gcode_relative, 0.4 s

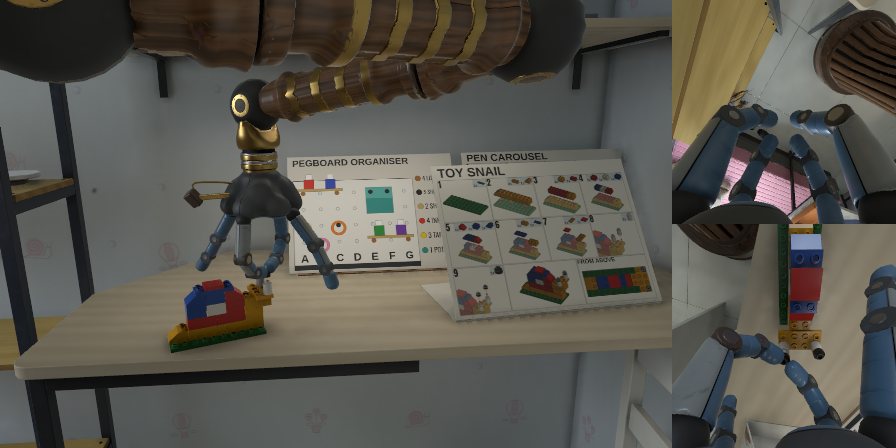R 528 -232 105, 0 0 -100, 98 -21 0, 9, tips 0 -14 162, 131 0 170, 0 15 162, -122 0 174. L 386 428 295, 0 0 -100, 0 -100 0, 30, tips 0 25 178, 25 0 178, 0 -25 178, -25 0 178. Camera -227 -487 374, 96 17 -23, 17 -99 -2

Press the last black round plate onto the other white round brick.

T1 G91 G1 X0.1 Y-1.0 Z-2.4 A0.0 B0.0 C0.0 S0.0
T2 G91 G1 X-0.2 Y0.1 Z0.0 A0.0 B0.0 C0.0 S29.9
